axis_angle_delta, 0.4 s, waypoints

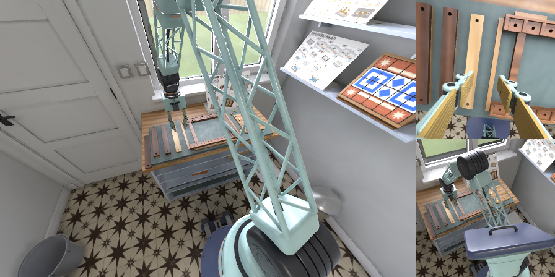R 759 149 124, 0 -2 -100, 0 -100 2, 56. Camera 55 185 749, 64 -21 -74, -32 -95 0

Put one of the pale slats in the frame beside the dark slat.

position: -0.2 4.2 0.1; rotation: 0.98 0.19 0.05 1.0
